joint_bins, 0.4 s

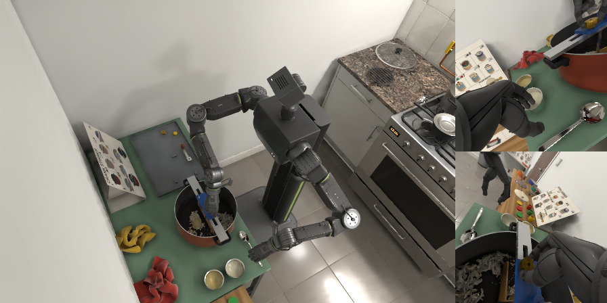R joints 88 11 -106 97 62 -42 41, 464 126 177, 0 0 -100, 52 86 0, 13, tips 13 21 105, 12 55 106, 6 37 53, -9 34 48, -18 34 44. L joints -35 50 24 125 58 -56 16, 371 357 123, 0 -24 -97, -100 0 0, 35, tips 13 -15 105, 18 -63 105, 3 -63 105, -10 -64 102, -24 -66 92. Torso joints 817. Base. Camera 820 720 1620, -33 -49 -81, -88 48 6

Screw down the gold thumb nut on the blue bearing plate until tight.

128 128 128 128 128 128 128 59 126 115 130 128 141 130 128 128 130 128 128 130 128 127 130 128 128 128 128 128 128 128 113 128 128 128 128 128 128 128 128 128 128 128 128 128 128 128 128 128 128 128
